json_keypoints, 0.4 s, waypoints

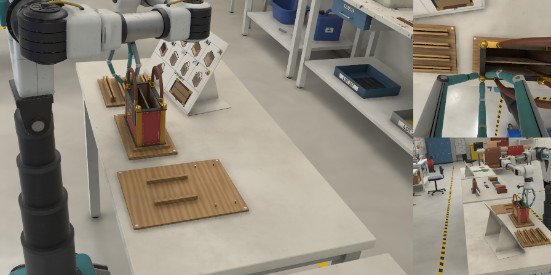R 339 228 161, 0 0 -100, -56 -83 0, 20, tips 0 -16 199, 16 7 199, -13 8 199. Base. Camera -138 -1256 909, 41 75 -53, 90 -43 8
{"arm": {"points": [338.3, 227.8, 280.8, 350.0, 244.1, 160.8, 327.6, 211.4, 160.8], "thumb": [0.0, -16.2, 198.7], "index": [15.9, 7.0, 199.3], "middle": [-12.9, 7.8, 198.9]}, "base": [0.0, 0.0, 0.000]}

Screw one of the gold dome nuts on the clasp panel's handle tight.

{"arm": {"points": [338.7, 227.6, 280.1, 330.6, 249.7, 160.1, 346.7, 206.1, 160.0], "thumb": [0.0, -19.5, 198.7], "index": [17.9, 9.0, 199.3], "middle": [-15.9, 9.8, 198.9]}, "base": [-0.1, -0.1, 0.000]}
